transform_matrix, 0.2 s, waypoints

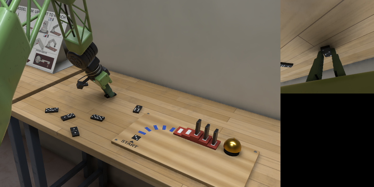R 1024 -57 6, 33 -36 -87, 73 68 0, 24. Base. Camera -51 -256 579, 89 6 -46, 8 -100 2
matrix: -0.595 0.732 0.331 1.024 0.640 0.681 -0.356 -0.057 -0.487 0.000 -0.874 0.006; gripper: 0.024
base: 0.000 0.000 0.000

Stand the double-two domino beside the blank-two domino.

matrix: -0.595 0.732 0.331 1.024 0.640 0.681 -0.356 -0.057 -0.487 0.000 -0.874 0.019; gripper: 0.014
base: 0.000 0.000 -0.001
